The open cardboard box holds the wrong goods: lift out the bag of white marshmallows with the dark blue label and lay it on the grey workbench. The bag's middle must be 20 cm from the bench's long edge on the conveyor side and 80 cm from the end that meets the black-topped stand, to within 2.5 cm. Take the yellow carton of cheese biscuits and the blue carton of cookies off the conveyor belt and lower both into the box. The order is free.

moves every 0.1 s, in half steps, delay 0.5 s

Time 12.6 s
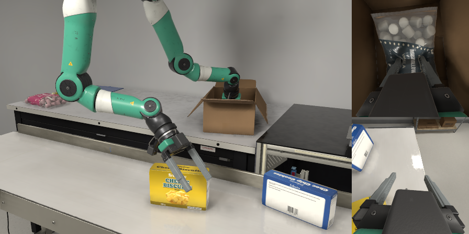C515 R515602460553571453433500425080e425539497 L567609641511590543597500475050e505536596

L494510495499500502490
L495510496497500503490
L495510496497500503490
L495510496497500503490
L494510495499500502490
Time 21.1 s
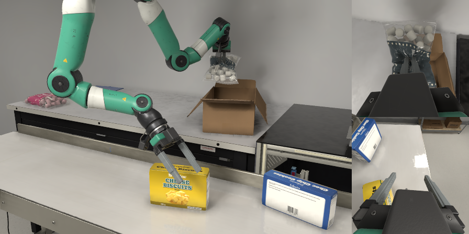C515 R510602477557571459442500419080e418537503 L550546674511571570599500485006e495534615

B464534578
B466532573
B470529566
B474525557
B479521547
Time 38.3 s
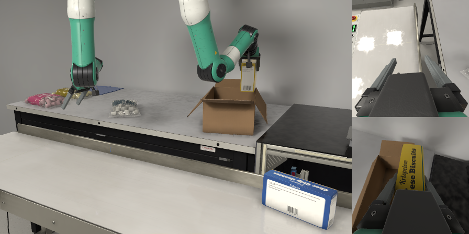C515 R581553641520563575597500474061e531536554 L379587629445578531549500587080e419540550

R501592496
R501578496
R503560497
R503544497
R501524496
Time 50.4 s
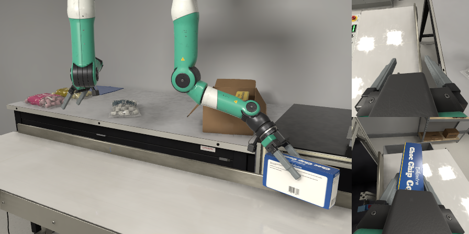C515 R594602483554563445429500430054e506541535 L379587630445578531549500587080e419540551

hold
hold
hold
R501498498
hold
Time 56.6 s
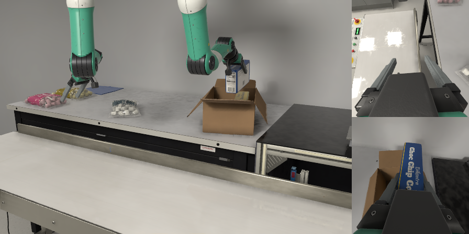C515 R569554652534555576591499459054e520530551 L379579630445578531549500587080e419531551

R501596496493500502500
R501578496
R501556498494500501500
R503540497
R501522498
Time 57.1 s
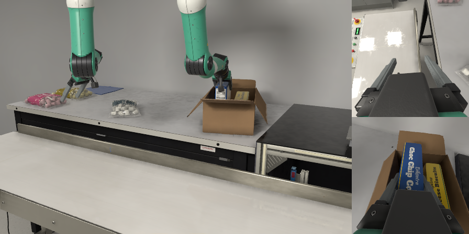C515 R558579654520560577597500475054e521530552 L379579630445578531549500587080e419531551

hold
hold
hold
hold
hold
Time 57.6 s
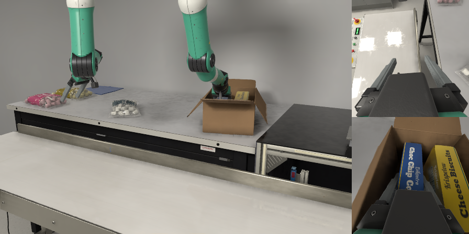C515 R558593654519563575597500475054e523528557 L379579630445578531549499587080e419531551

R500502500
hold
R502502501
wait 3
R502502501500500500514
R502500501
hold
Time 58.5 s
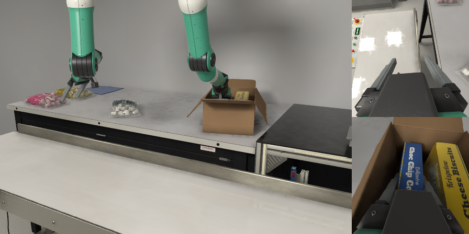C515 R558594654519563575597500475054e523528557 L379579629445578531549500587080e419531551

R500494500
R500480500
R499460502503500500500
R500430503504500498500
R499406502507500498500
R499390494508500499500
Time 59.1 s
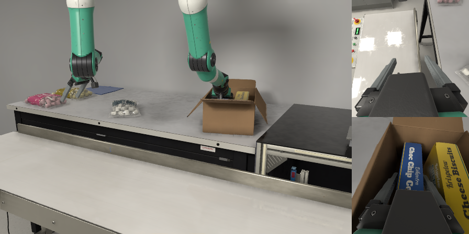C515 R558594654519563575597500475068e523528557 L379579630445578531549500587080e419531551

R496386486511500499512
R495388472513500497500
R491394461514500496500
R489412457514500496500
R490432463513500497500
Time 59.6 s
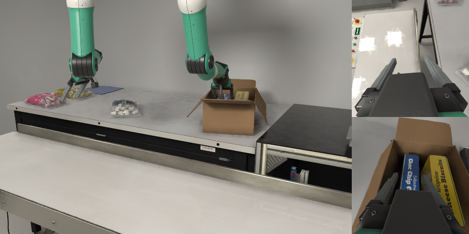C515 R558578654520560577597500475068e520530551 L379579630445578531549500587080e419531551

R494460476510500498500
R498480490
hold
hold
hold
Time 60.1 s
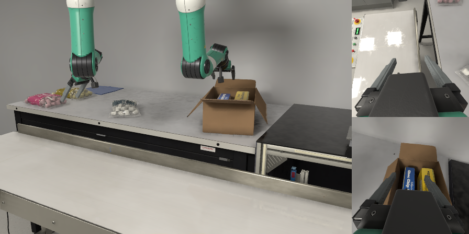C515 R556556645522552583597500475080e516532541 L379579629445578531549500587080e419531551

hold
hold
hold
hold
hold
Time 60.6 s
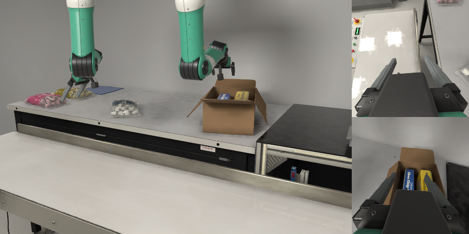C515 R556554645522550584597500475080e515532540 L379579630445578531549500587080e419531551

hold
hold
hold
hold
hold
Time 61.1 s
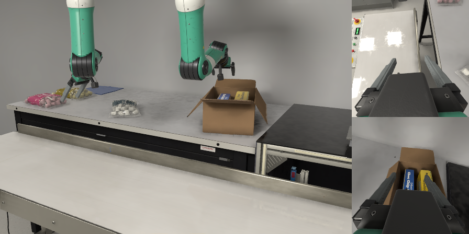C515 R556554645522550584597500475080e515532540 L379579630445578531549500587080e419531551

done
